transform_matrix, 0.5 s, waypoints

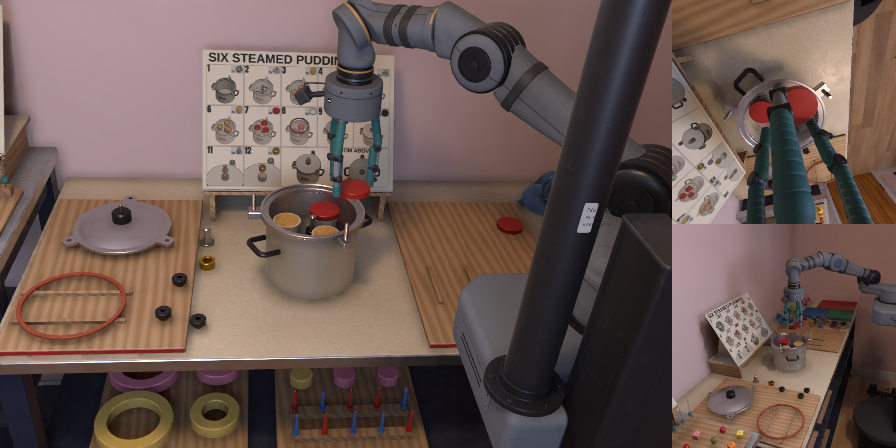R 541 293 227, 0 -1 -100, -88 -48 0, 70. Base. Camera -600 474 864, 83 -12 -54, -10 -99 7
matrix: 0.479 -0.878 0.000 0.541 -0.878 -0.479 -0.008 0.293 0.007 0.004 -1.000 0.227; gripper: 0.070
base: 0.000 0.000 0.000

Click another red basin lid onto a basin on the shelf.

matrix: 0.449 -0.894 0.008 0.531 -0.894 -0.449 -0.003 0.338 0.006 -0.005 -1.000 0.195; gripper: 0.067
